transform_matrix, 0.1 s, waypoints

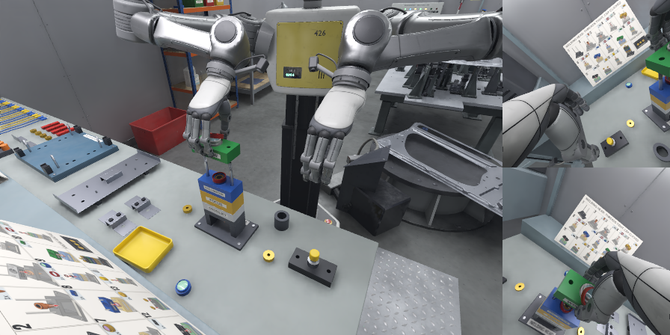R 619 -155 287, 0 0 -100, 97 -26 0, 46, tips 13 19 134, 25 82 136, 7 82 136, -11 83 131. L 651 84 293, 0 0 -100, -97 25 0, 68, tips 12 -9 133, 25 -93 136, 6 -93 135, -12 -93 131. Base. Camera 1070 83 570, -78 -26 -57, -30 95 -4
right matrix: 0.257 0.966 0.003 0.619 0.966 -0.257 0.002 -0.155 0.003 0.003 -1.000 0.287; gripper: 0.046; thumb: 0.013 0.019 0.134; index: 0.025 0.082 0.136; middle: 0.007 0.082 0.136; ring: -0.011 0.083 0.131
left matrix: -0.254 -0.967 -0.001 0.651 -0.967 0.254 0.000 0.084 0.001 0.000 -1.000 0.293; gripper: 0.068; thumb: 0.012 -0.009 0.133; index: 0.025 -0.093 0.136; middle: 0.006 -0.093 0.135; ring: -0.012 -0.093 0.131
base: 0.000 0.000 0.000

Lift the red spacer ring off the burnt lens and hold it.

right matrix: 0.257 0.966 0.003 0.617 0.966 -0.257 0.002 -0.160 0.003 0.002 -1.000 0.289; gripper: 0.032; thumb: 0.016 0.047 0.128; index: 0.024 0.067 0.133; middle: 0.006 0.073 0.133; ring: -0.011 0.081 0.131
left matrix: -0.253 -0.967 -0.003 0.651 -0.967 0.253 0.001 0.085 0.000 0.003 -1.000 0.292; gripper: 0.060; thumb: 0.013 -0.015 0.134; index: 0.025 -0.089 0.135; middle: 0.006 -0.088 0.136; ring: -0.012 -0.089 0.131
base: 0.000 -0.001 0.000
